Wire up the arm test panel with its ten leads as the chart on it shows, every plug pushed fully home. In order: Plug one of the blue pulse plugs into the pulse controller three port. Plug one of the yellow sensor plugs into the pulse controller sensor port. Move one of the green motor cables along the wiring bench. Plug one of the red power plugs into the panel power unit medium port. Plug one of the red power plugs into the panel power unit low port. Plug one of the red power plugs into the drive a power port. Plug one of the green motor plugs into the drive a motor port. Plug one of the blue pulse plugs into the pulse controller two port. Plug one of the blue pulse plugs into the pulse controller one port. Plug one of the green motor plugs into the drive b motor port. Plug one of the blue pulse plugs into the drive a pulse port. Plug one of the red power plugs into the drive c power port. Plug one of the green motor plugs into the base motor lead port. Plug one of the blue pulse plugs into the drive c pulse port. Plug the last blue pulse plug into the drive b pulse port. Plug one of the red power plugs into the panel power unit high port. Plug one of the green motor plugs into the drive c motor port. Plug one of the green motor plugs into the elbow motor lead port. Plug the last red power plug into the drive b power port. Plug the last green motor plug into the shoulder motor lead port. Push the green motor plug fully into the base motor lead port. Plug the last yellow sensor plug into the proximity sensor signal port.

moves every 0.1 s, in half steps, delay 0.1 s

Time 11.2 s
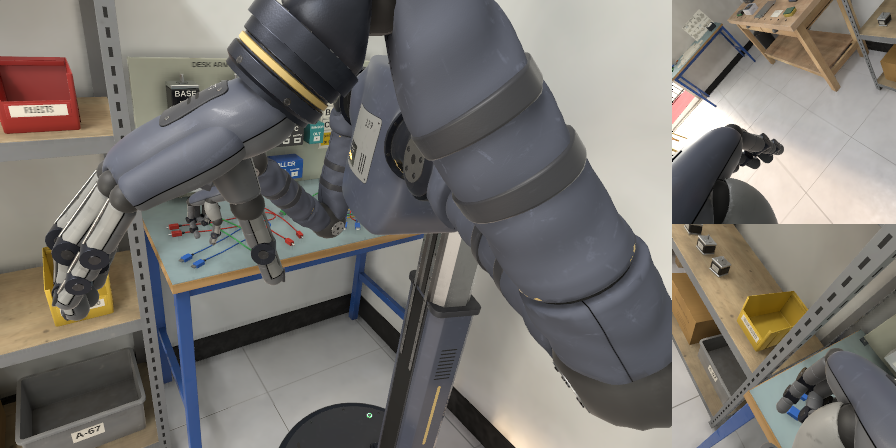C527 R436628473496600492415501552011t516526624i516560624m506543573r490540565l479539559e507630505 L480547315500600500597500522096t515512623i521394624m504394625r487393622l472396602e559555311

R483500595495538505500t499499501i498509502m500500501r500500501l500500501e517500527
R498504602492536508500i499506501e536500534
R509508607490534511500e554500540
R522510610492532510500e567498543
R529510612493530512500t500499500e572490556
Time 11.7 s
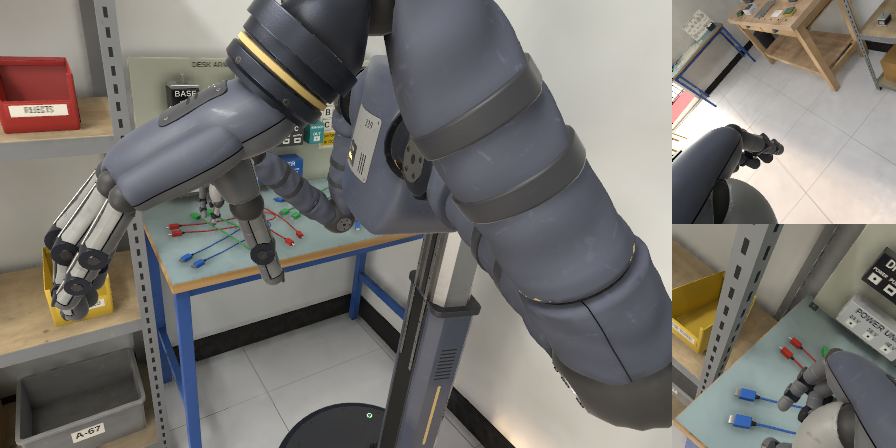C527 R436630500486598487436501577015t515525625i515569625m506543574r490540566l479539560e518630514 L480546315500600500597500522096t515512623i521394624m504394625r487393622l472396602e559555311

R527510611493530512500e569482569
R522512608493530512500e567480553
R520512608493532514500e567482528
R523512606493532514500
R527512605495530514500e565478518
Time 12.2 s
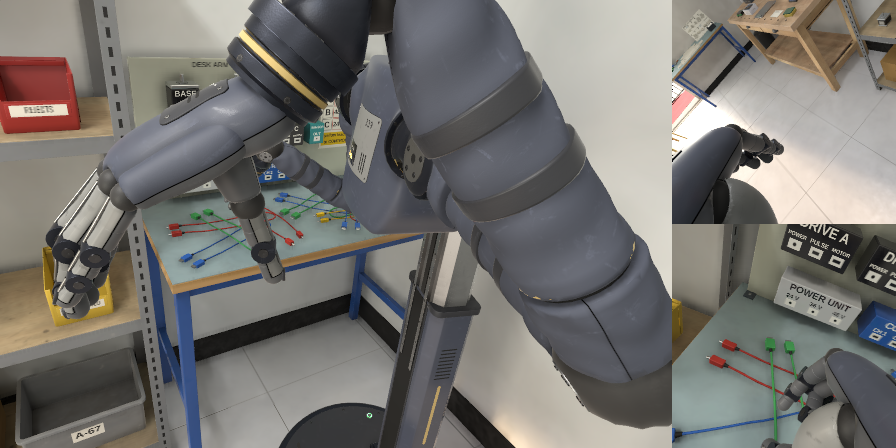C527 R441633530470594486461501592016t515525625i515569625m506543574r490540566l479539560e537625525 L480546315500600500597500522096t515512623i521394624m504394625r487393622l472396602e559555311

R530514606497528513500e565470535
R534518607498524515500e567466526
R539524603498522515500e570466517
R543526601499522513500e568458522
R543524601499522513500e556462516
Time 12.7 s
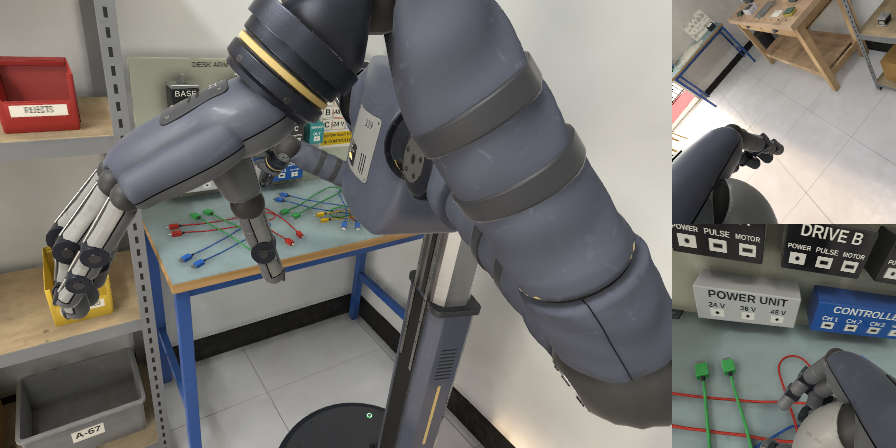C527 R450638558456589492482500598016t515525625i515569625m506543574r490540566l479539560e555616533 L480546315500600500597500522096t515512623i521394624m504394625r487393622l472396602e559555311

R543526602499520513500e546470503
R543530602499520513500e544466511
R543532602500520515500e535468514
R541534601502520514500e521484503
R540534599501520512500e506498492
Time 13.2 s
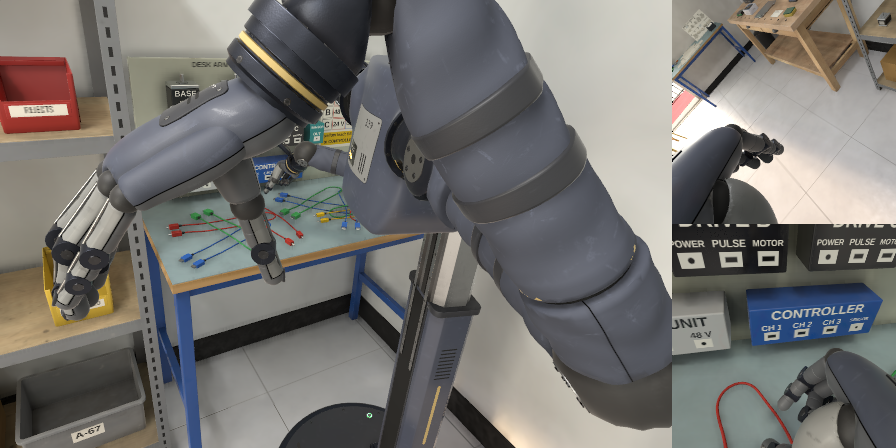C527 R461646587444583500501500600016t515525625i515569625m506543574r490540566l479539560e565608535 L480546315500600500597500522096t515512623i521394624m504394625r487393622l472396602e559555311

R539532595501520512500e498504492
R539530593502520514500e495506497
R540526591503520512500e492508502
R534522576503516510500e488508503
R525518556502512508500e482514494
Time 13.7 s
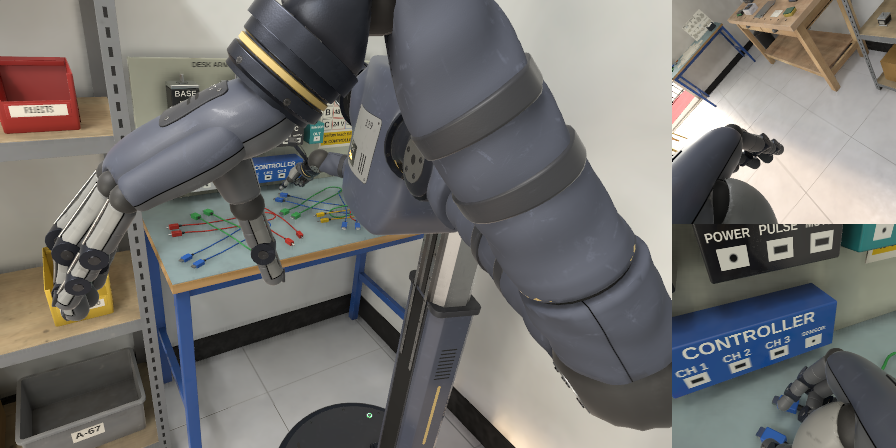C527 R471653612436576511518500598016t515525625i515569625m506543574r490540566l479539560e564609536 L480546315500600500597500522096t515512623i521394624m504394625r487393622l472396602e559555311

R512510530501508504500e485516489
R503504510e492510494
hold
hold
R491518513
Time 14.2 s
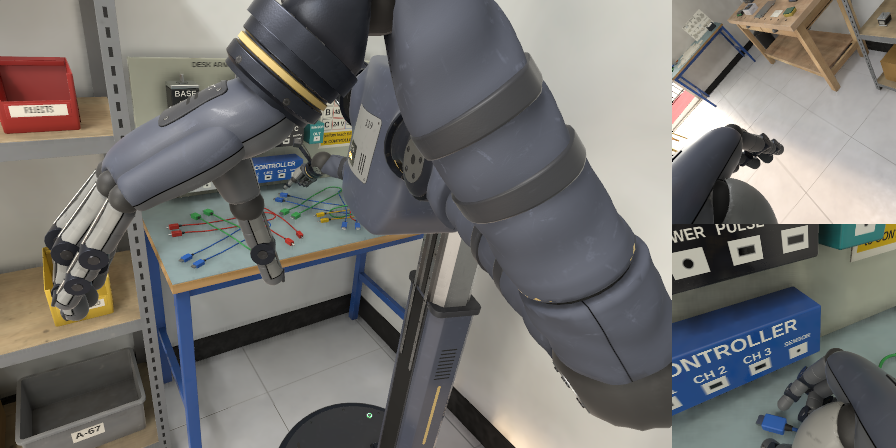C527 R473654616435575514521500598016t515525625i515569625m506543574r490540566l479539560e562610535 L480547314500600500597500522096t515512623i521394624m504394625r487393622l472396602e559555311

R484536525500502500500
R482548527
R489550521500502500500
R495540512
R497526505
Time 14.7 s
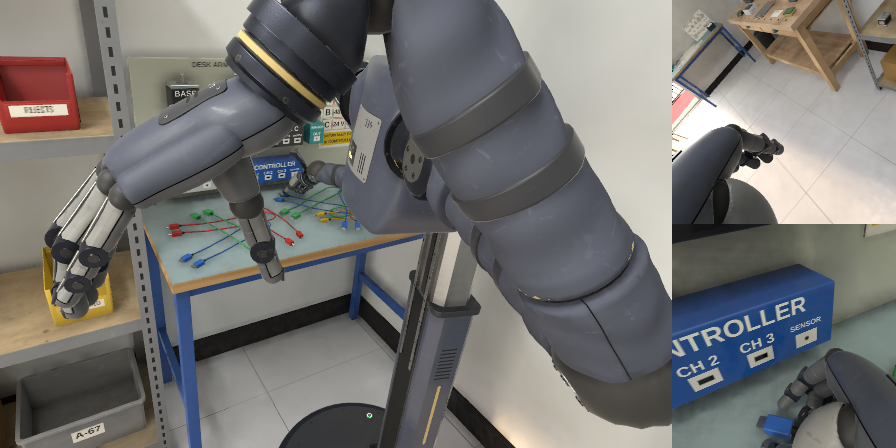C527 R469665621435575514522501598016t515525625i515569625m506543574r490540566l479539560e554615536 L480546315500600500597500522096t515512623i521394624m504394625r487393622l472396602e559555311

R499512502
hold
hold
Rt498499500
Rt498505500i499497500
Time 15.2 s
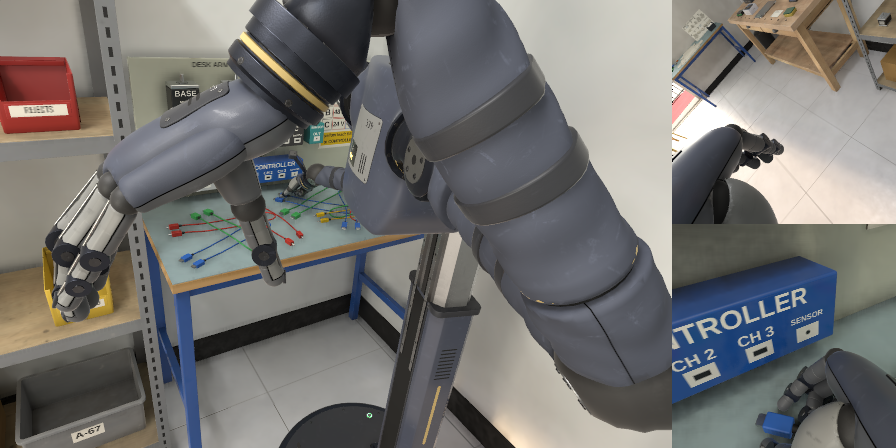C527 R469666622435574515522500598016t516525625i515568625m506543574r490540566l479539560e553615536 L480547314500600500597500522096t515512623i521394624m504394625r487393622l472396602e559555311

Rt499506500i500496500
hold
Rt499506500i500495500
Rt499505500i500495500
Rt498506500i500495500
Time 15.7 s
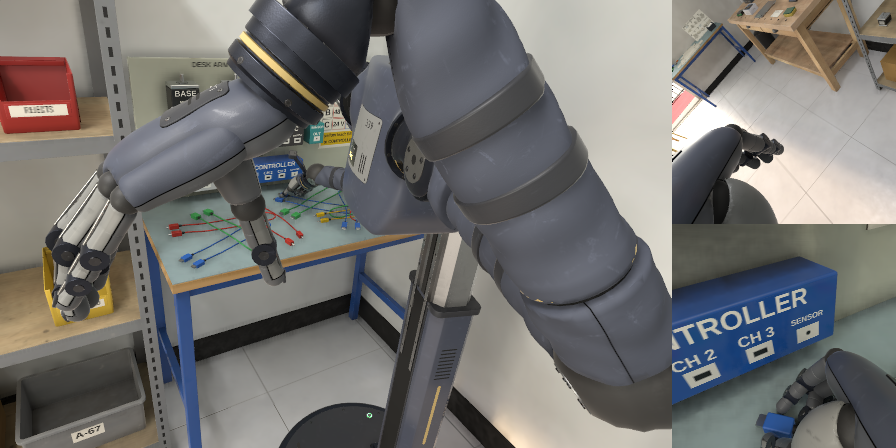C527 R469666622435574515522500598008t517531625i515565626m506543574r490540566l479539560e553615536 L480547314500600500597500522096t515512623i521394624m504394625r487393622l472396602e559555311

Rt498506499i500494499
Rt498507499i500493499
Rt499509497i501492498
Rt501524490i504477491m500500497r500500498l500500498
Rt503537481i507464481r500500497
Rt504539478i508460477m500500497l501500497
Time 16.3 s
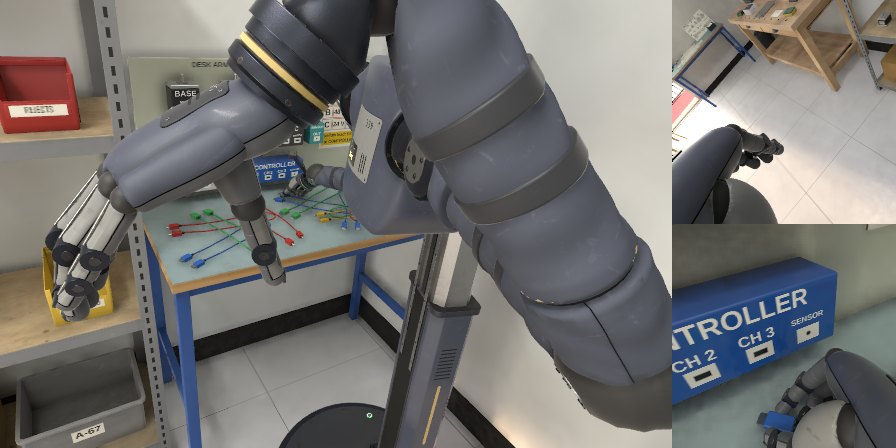C527 R469666622435574515522500598002t516536624i516562626m506544573r490540565l479539559e553615536 L480547314500600500597500522096t515512623i521394624m504394625r487393622l472396602e559555311

Rm500500497r500500497
R499502498m500500497r500500497l501501497
R499484498499504498500t504537479m500500497
R499460498499510498500m500500497r500500497l500500498e503500495
R502440491500520500500t503531485i507465482m500500497l500500498e498508484
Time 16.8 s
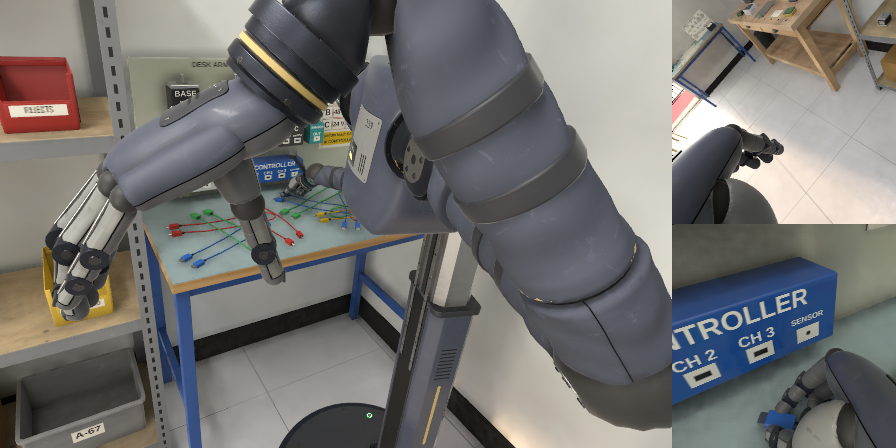C527 R469664622436575516524500597001t516537624i515562626m507544568r491540561l479540555e553615536 L480546315500600500597500522096t515512623i521394624m504394625r487393622l472396602e559555311

R509438485500528500500t502523490i505472488m500500497r500500497l500500498
R513454478499532498500t501519493i504477491m500500497l500501498
R514470476499534496500t502524490i505474488m500500497r499501498l500501498
R516482473497536497500t503528487i506470486m500501498
R516484475498536499500t504532484i507467483l500501499
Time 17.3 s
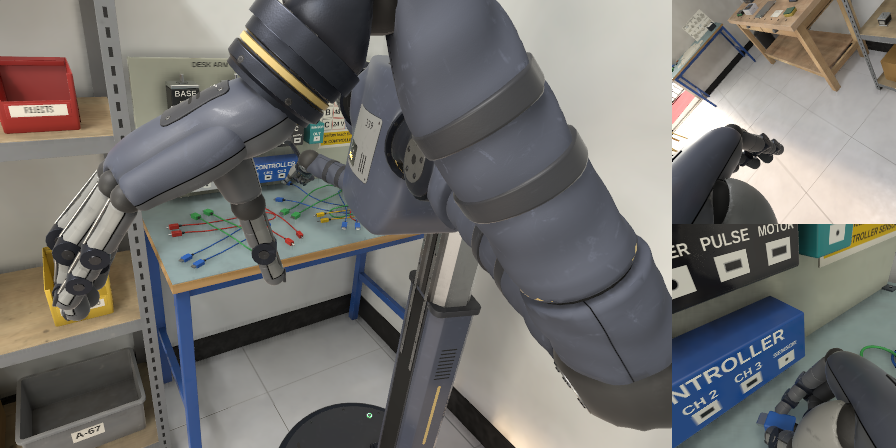C527 R472652617444576532550500587002t516536624i515561625m507544564r490541557l479541552e547622525 L480546314500600500597500522096t515512623i521394624m504394625r487393622l472396602e559555311

R516484475498536499500t504536482i507464481m500501499r500501499e461522471
R514484476497536497500t505539479i508461478e459518478
R508488483497536497500r500502499e448516484
R498492499499534496500i508461477e439514497
R484504525499530498500e431508520
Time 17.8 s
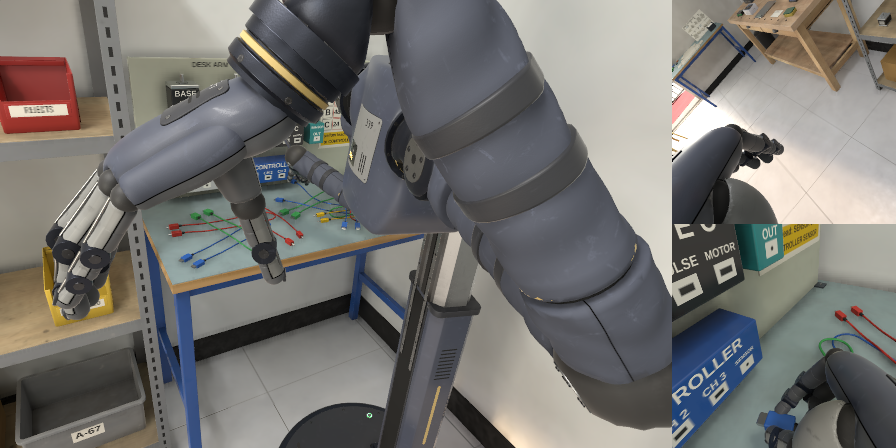C527 R476648612458578547575500566002t516536624i516561625m507545562r490542556l478542551e534627520 L480546314500600500597500522096t515512623i521394624m504394625r487393622l472396602e559555311

R471516547499524498500e427502538
R471518549498516499500t504532484i506466483l500500499e440496538
R477514537500510500500t503525489i505473488m500500499r500501499
R485508522t503528487i505471486
R492504510500502500500t504527488i505472487
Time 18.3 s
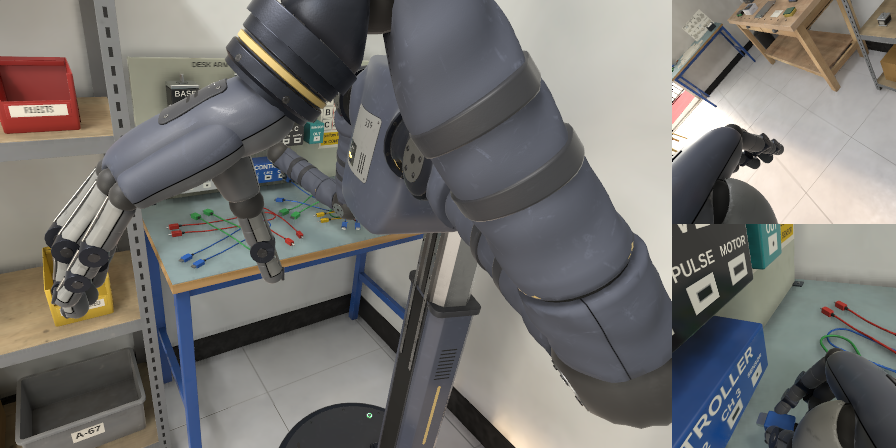C527 R471651623468578553585500552002t516536624i516561625m507545562r490543555l478542550e521627527 L480546315500600500597500522096t515512623i521394624m504394625r487393622l472396602e559555311

R495500505t503519493i504479492
R495502505500502500500i503480492
R497502505m500500501
Rt502519493
hold
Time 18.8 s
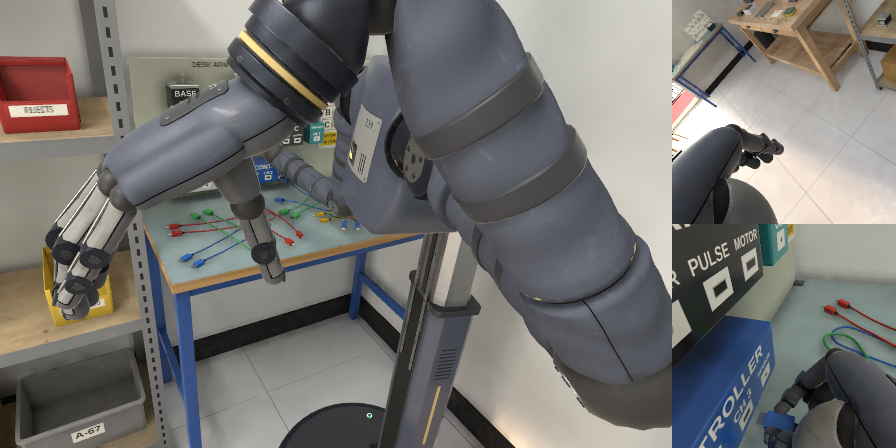C527 R469652624468578553586500551003t516535624i515561625m507545562r490544555l478542550e519626528 L480546315500600500597500522096t515512623i521394624m504394625r487393622l472396602e559555311

hold
R500500500
hold
hold
hold
hold
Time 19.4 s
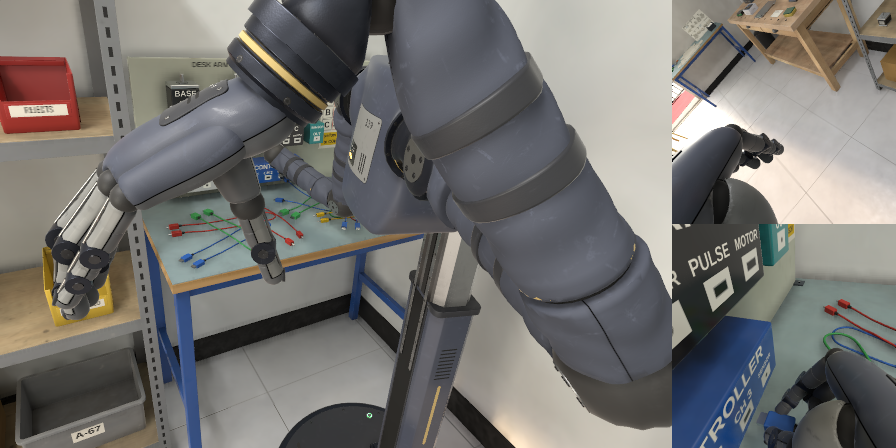C527 R469652624468578553586500552003t516535624i515561625m507545562r490544555l478542550e519626528 L480546315500600500597500522096t515512623i521394624m504394625r487393622l472396602e559555311

hold
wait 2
R492496502494506500500
R485494506489512499500
R484496510492510500500t503521492i504478492l500500501
R490502511t502519493i503480493
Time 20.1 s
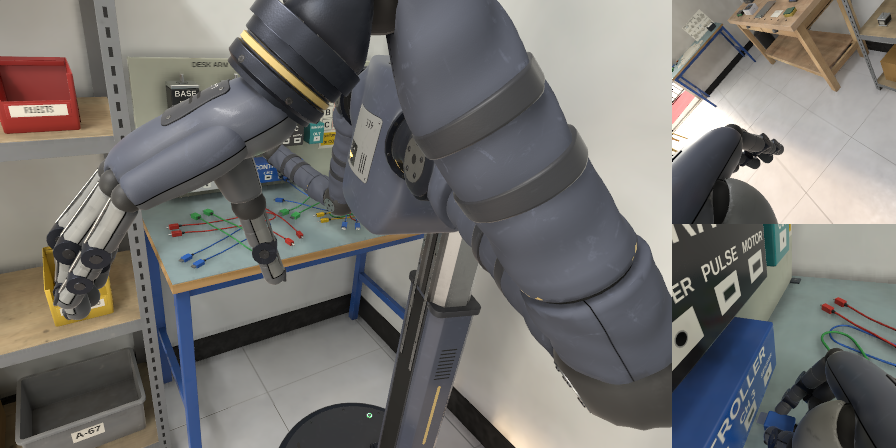C527 R467651625471581551588502547003t516535624i515561625m507545562r490544555l478542550e513625531 L480546314500600500597500522096t515512623i521394624m504394625r487393622l472396602e559555311

R495502512
R494498510
R494498508t504520492i504477491
Rt506524490i505473488r500499500
R495500505t507528488i506470486
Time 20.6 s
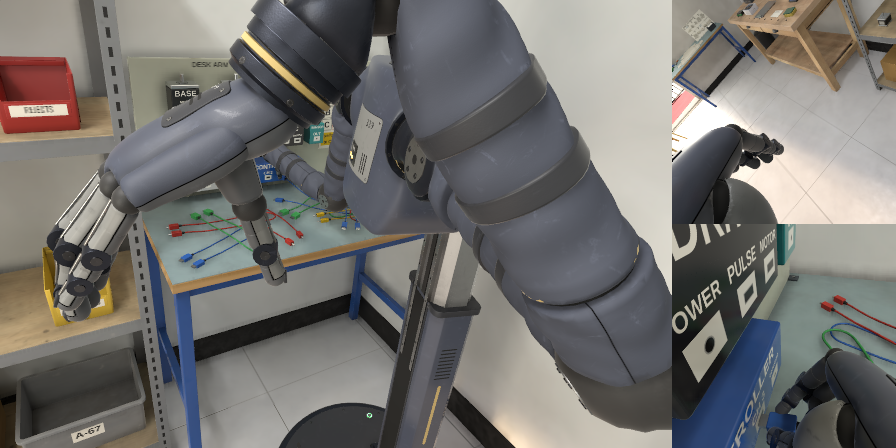C527 R467651627472581551589502546002t514536624i515562626m507545562r490544555l478542551e512625532 L480547314500600500597500522096t515512623i521394624m504394625r487393622l472396602e559555311

Rt508531485i507466483
Rt508535482i507463480
Rt509538479i509460477
R491500506502504499500
R486500510502506499500
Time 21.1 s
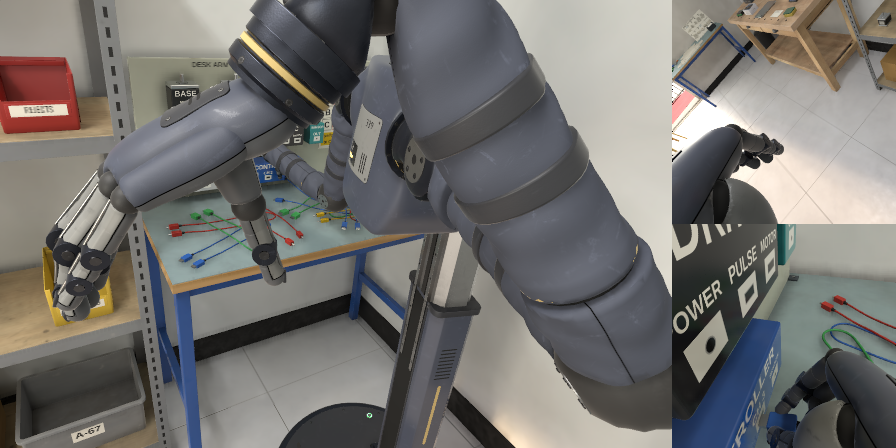C527 R467651627472581551589502546001t514537624i515562626m507545562r490543555l478542551e511625532 L480547314500600500597500522096t515512623i521394624m504394625r487393622l472396602e559555311

R485500512500506500500t510537480
R484502517500504500500
R483502521
R483502523501500502500t509536480i509459477
R481506522501504502500
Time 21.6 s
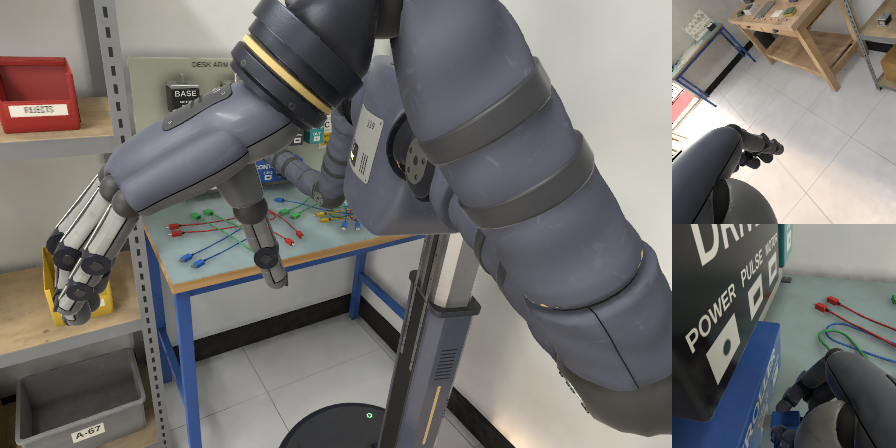C527 R466650628476582552591501541000t510540623i515564626m507545562r490543555l478542551e507623534 L481547313500600500597500522096t515512623i521394624m504394625r487393622l472396602e559555311

R482508517502510501500
R480510511501512502500t516531483i509457476
R482508509501510502500t516530484
hold
hold
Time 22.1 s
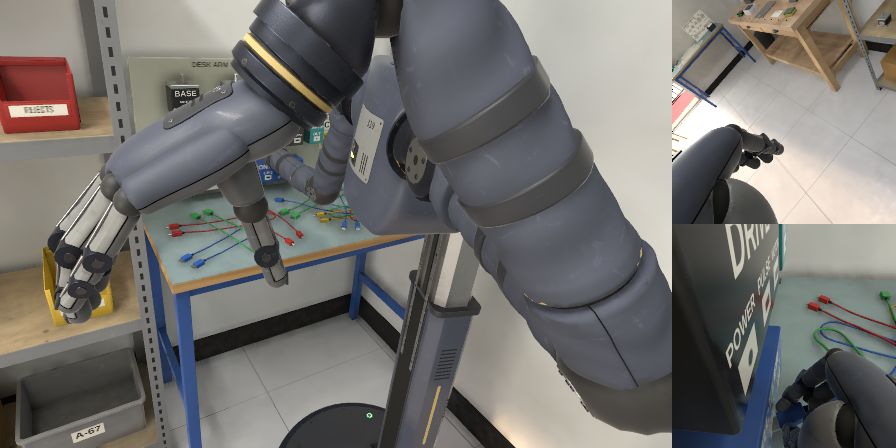C527 R465650629480581555595501532000t503546619i516566626m507545562r490543555l478542551e502622536 L481547314500600500597500522096t515512623i521394624m504394625r487393622l472396602e558555311

hold
hold
R492510500t513521490i505465484
R497510495t505507498i502487497
Rt500499500i499501500
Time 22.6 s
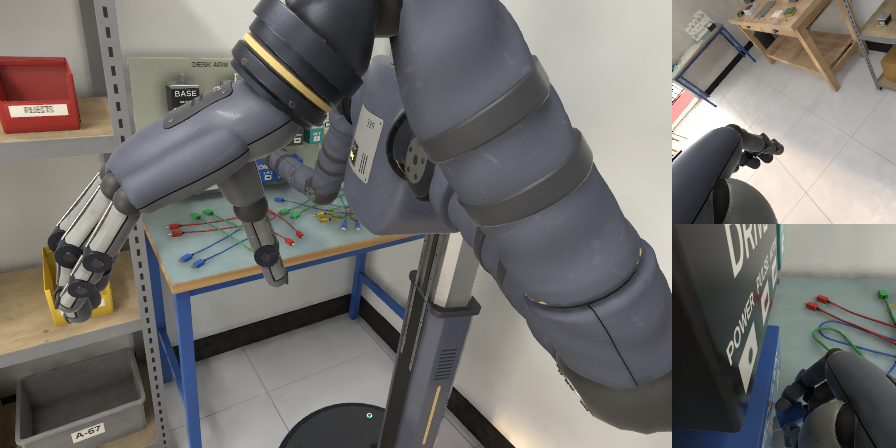C527 R465650629480581555595502532000t502546619i518565626m507545562r490543555l478542551e503622535 L480546314500600500597500522096t515512623i521394624m504394625r487393622l472396602e559555311

R495506497t500498500i499503500
R503506495502490499500t500497500i498503499
R513504495506482500500t501496500i500503499e547512490
R523504492506478500500t506484503i499505499m500499505r500498504l501498502
R523502494506478500500t511481504m500498507r500499504l500499503
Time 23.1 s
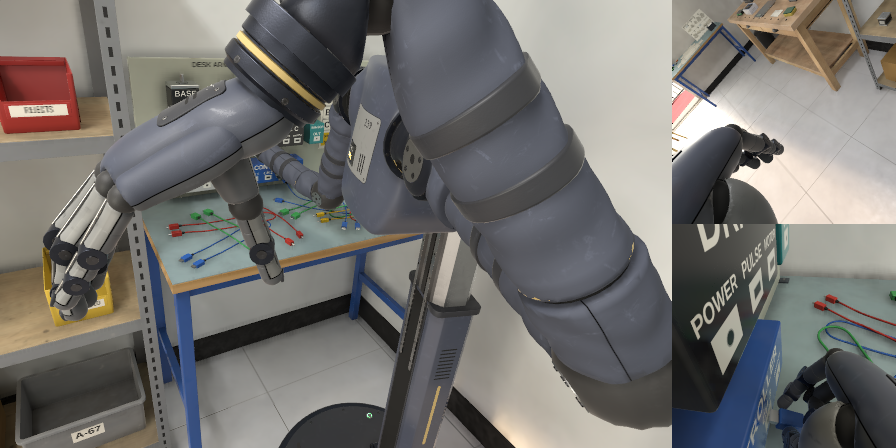C527 R466651628474579555590500543004t503539620i516571626m507545563r490542556l478541551e511625532 L480546314500600500597500523096t515512623i521394624m504394625r487393622l472396602e559555311

R515502496t510486504i499500500m500498508r500498507l501498506 L500500500
Rt507494502i500496500m499500506r500499504l500500504
R495502497500498500500m499500505 L498500501
Rm500500502r500500502l500500502
R500500500m500500502
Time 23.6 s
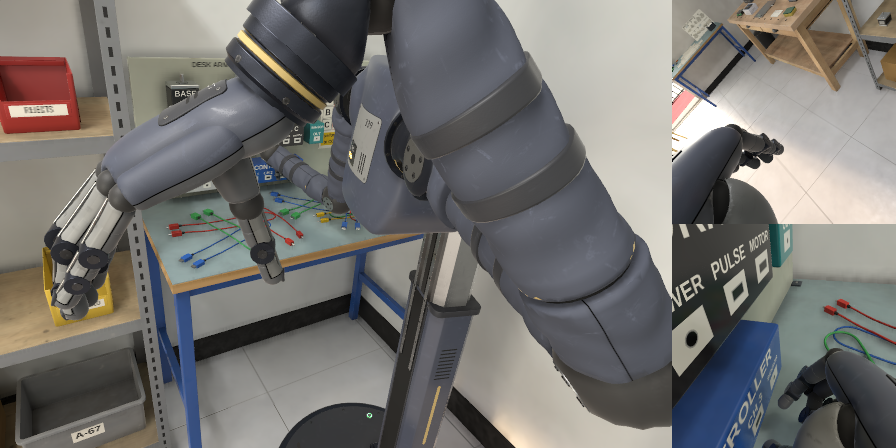C527 R468652627470579554588500548017t514525624i515570626m506543573r490540563l478540557e515625531 L480546315500600500597500522096t515512623i521394624m504394625r487393622l472396602e559555311

R504498499t501500500r500500502 L502500499
R506498492r500500502l501500501
R507500486r500500502l501500501
R505500488
R504498491
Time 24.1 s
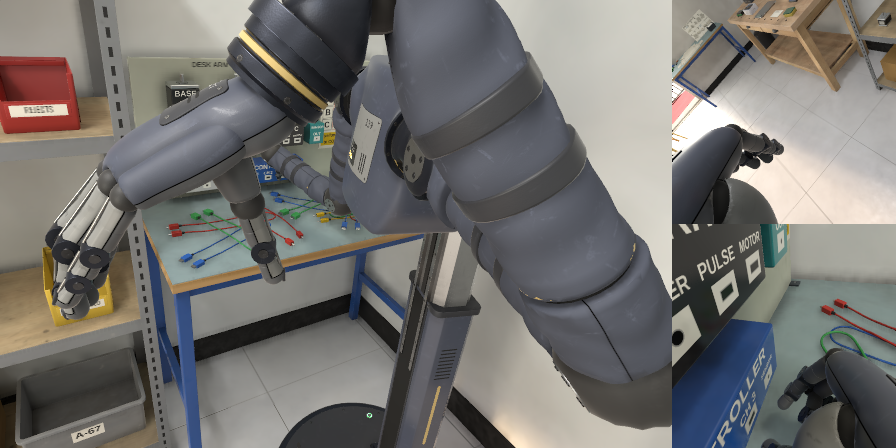C527 R469651625470578554588500548016t515525624i515570625m506543574r490540566l479540559e517626529 L480546314500600500597500522096t515512623i521394624m504394625r487393622l472396602e559555311

R513484480500498500500
R523470463500492500500
R525466454500480500500e560506470
R518474456501470502500e572502473
R502494475502466501500e566496483
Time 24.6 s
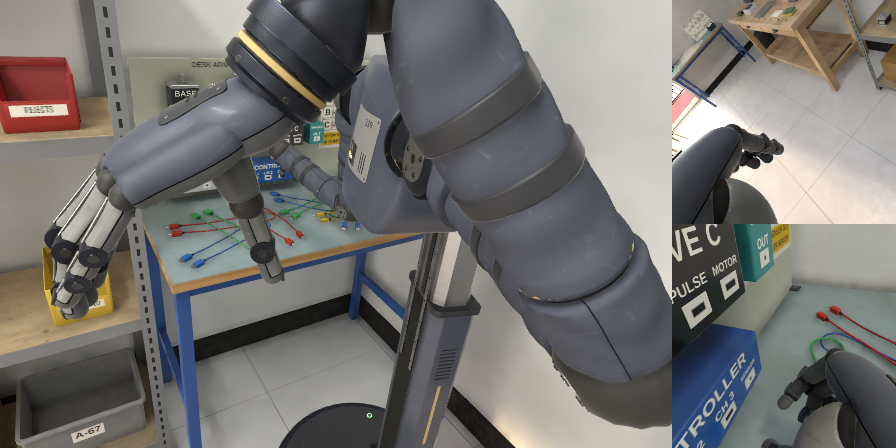C527 R473645615463578550580500559016t515525624i515570625m506543574r490540566l479540559e528627523 L480547314500600500597500522096t515512623i521394624m504394625r487393622l472396602e559555311

R488514493502464501500e555492496
R480524501501462504500e549488506
R478524504501462504500e548486510
R480522503503462503500e545484515
R481520505503464503500e543480522
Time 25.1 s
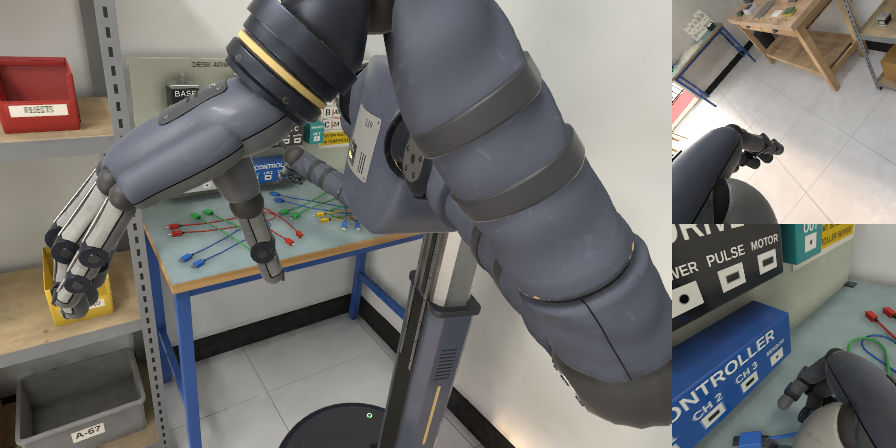C527 R468650614446576536555500583016t515525624i515570625m506543574r490540566l479540559e542624524 L480546315500600500597500522096t515512623i521394624m504394625r487393622l472396602e559555311

R481520507501464504500
R481520507501466502500
R485516506501472502500
R488512503501478502500
R492504502501488502500
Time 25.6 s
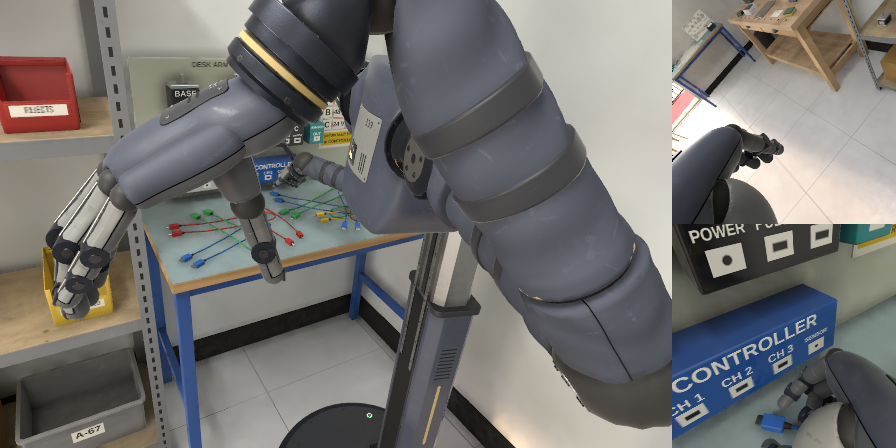C527 R463655615437575520530500595016t515525624i515570625m506543574r490540566l479540559e550619531 L480546315500600500597500522096t515512623i521394624m504394625r487393622l472396602e559555311

hold
R500500500
hold
R501504502
R497516513500502500500
R492530527
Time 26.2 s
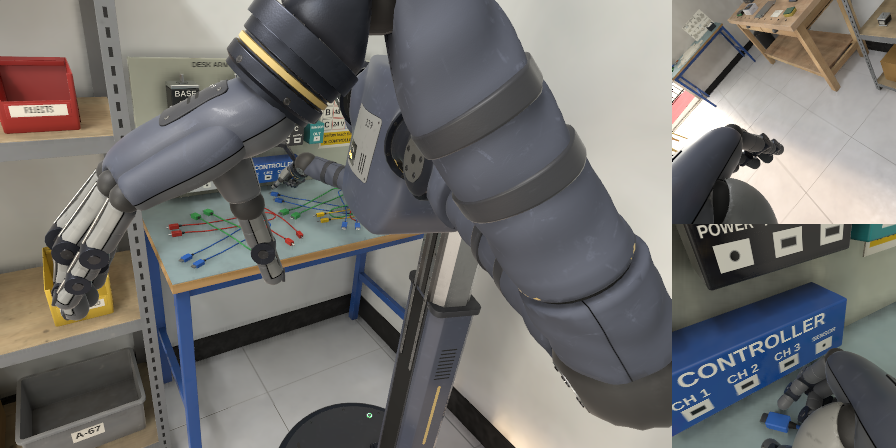C527 R463655615436575519529500596016t515525624i515570625m506543574r490540566l479540559e549619532 L480546314500600500597500522096t515512623i521394624m504394625r487393622l472396602e559555311

R489540530500502500500
R490544523
R495540512500502500500
R499530504e487506499
R500516500
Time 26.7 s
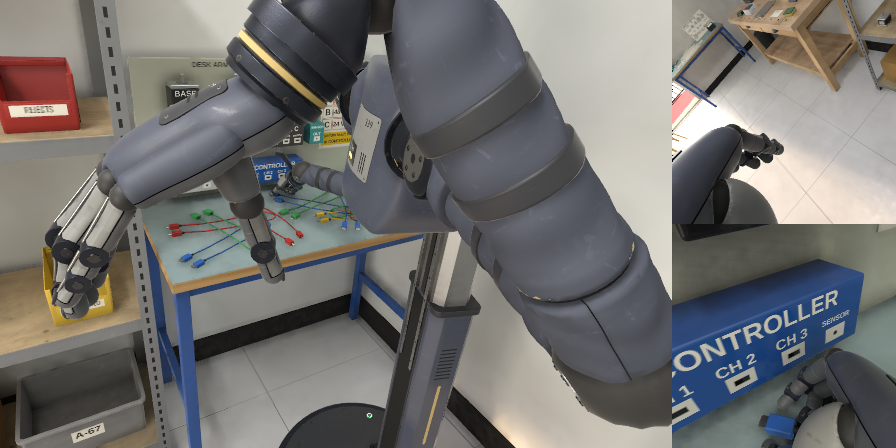C527 R460666621436574520530500595016t515525624i515570625m506543574r490540566l479540559e543621534 L480546315500600500597500522096t515512623i521394624m504394625r487393622l472396602e559555311

hold
Ri499499500
Rt499504500i500494499m500500499r500500499
Rt500511498i501488497m500500497r500500497l500500498
Rt501524493i503475492
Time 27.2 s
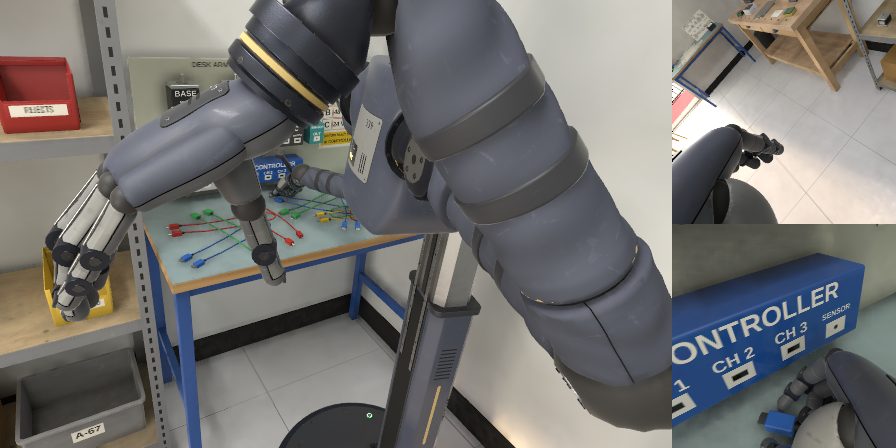C527 R460666621436574521530500595014t516526624i516568625m506543573r490540565l479540559e543621534 L480547314500600500597500522096t515512623i521394624m504394625r487393622l472396602e559555311

R503506503t502536484i505466484m500500497r500500497l500500497
Rt502534484i505469484m500500497r500500497
Rt502534484m500500497l501501498
Rt502534483i505469483m500500497r500500497l501501498
Rm500500497l501501498
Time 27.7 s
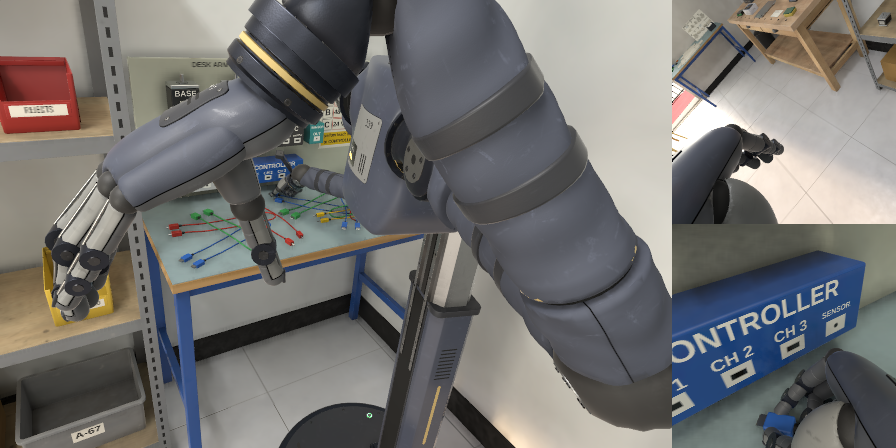C527 R460667621436574520530500595002t518534623i517559623m506543568r490540561l479540555e543621534 L480547314500600500597500522096t515512623i521394624m504394625r487393622l472396602e559555311

Rm500500497r500500497l500500498
hold
Rm500501498r499501498l500500498
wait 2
R504478501499506498500m500501498r500501499l500501499
R508452498499512498500
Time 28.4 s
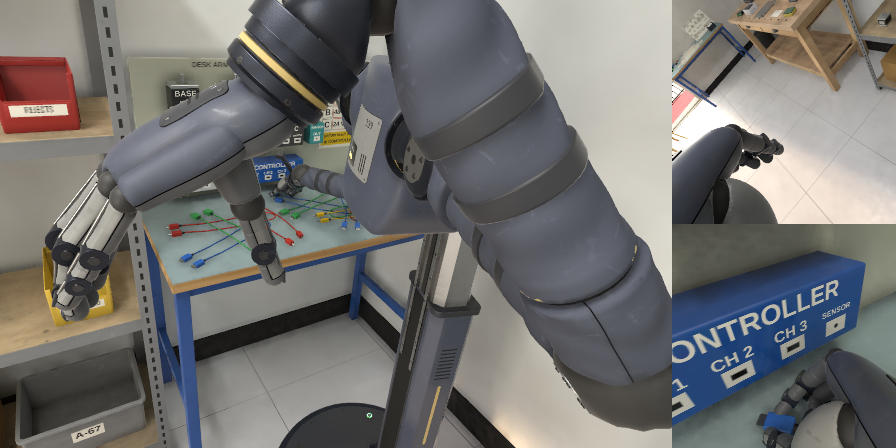C527 R461665621437575521532500595003t517534623i517559624m506544564r490541557l479541552e543621533 L480546314500600500597500522096t515512623i521394624m504394625r487393622l472396602e559555311

R512436491499520498500t502530486i505471485r500501499
R520436480499528498500t503531485i506470484r500501499e493512473
R526452475499534498500t503533483i506468482r500502499
R532470471497536497500
R534480471497538497500
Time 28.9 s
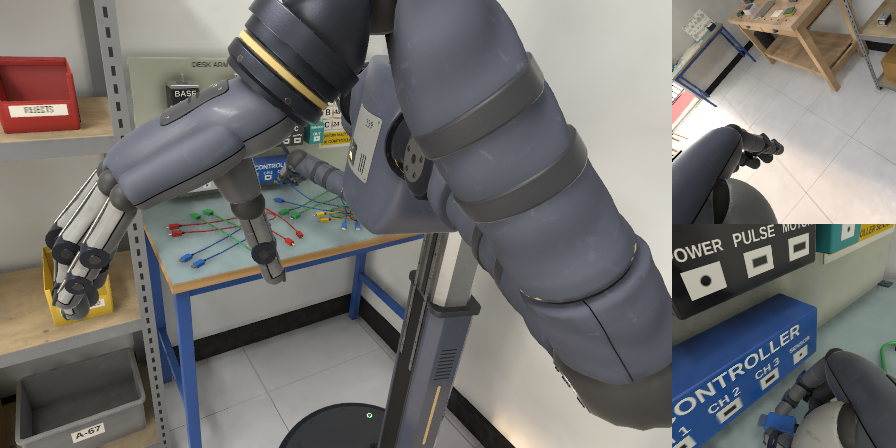C527 R467651617446576536555500583003t517534623i516559623m506545562r490543556l478542551e540624525 L480546314500600500597500522096t515512623i521394624m504394625r487393622l472396602e559555311

R532482471497538497500
R528486474497538497500
R523490484497536497500e461512483
R504502514499532498500e449506511
R482514544499528498500e434500534
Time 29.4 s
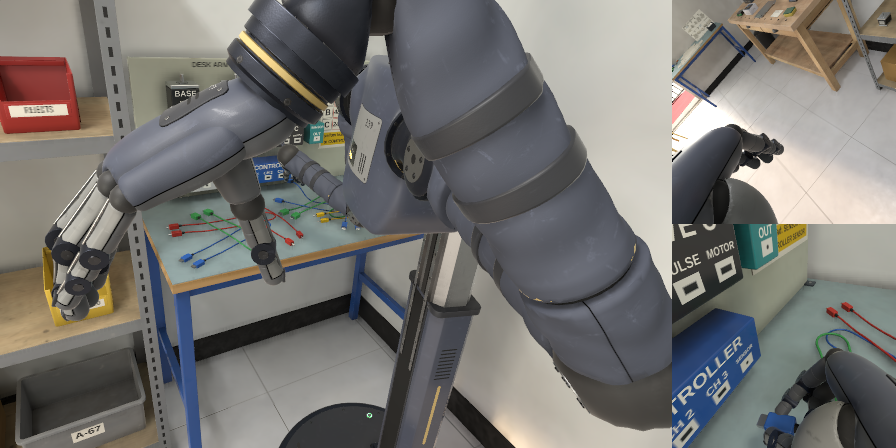C527 R474648613462578550579500561003t517534623i516559624m506545562r490543556l478542551e529628519 L480547314500600500597500522096t515512623i521394624m504394625r487393622l472396602e559555311

R476518552499518498500t503530486i506470485
R480516542499510498500t501524490i504476489
R488510526t502528487i505473486
R495502514500502500500t502527488i505473486
R498500507t502523491i503476489
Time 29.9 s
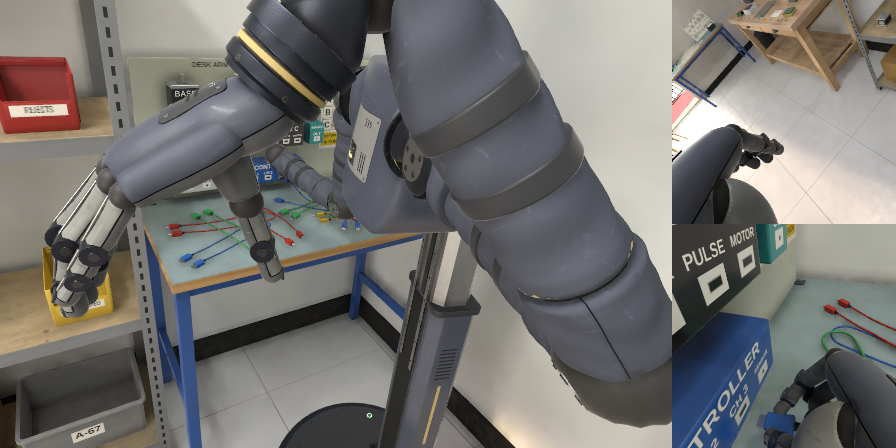C527 R470652623468579553585500553003t517534623i517560624m506545562r490543556l478542551e519627526 L480546315500600500597500522096t515512623i521394624m504394625r487393622l472396602e559555311

R497502505t501515495i502484494m500501499l500501499
R497502503t500512496i502487495
hold
R500500500m500500501
Rt501516495i503485495m500499501l500499500
